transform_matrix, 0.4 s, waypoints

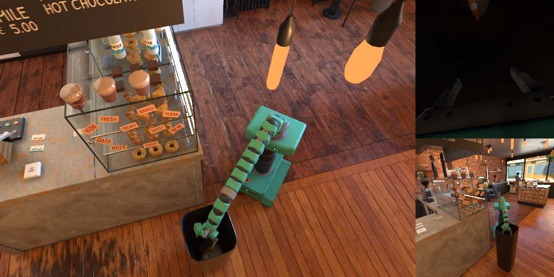R 914 -72 685, 51 -3 -86, 8 100 0, 110. Camera 1187 148 2467, -46 -28 -84, -50 86 -2
matrix: -0.858 0.076 0.508 0.914 0.068 0.997 -0.035 -0.072 -0.509 0.005 -0.861 0.685; gripper: 0.110

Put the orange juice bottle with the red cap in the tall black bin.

matrix: -0.907 0.077 0.415 0.891 0.068 0.997 -0.037 -0.070 -0.417 -0.006 -0.909 0.833
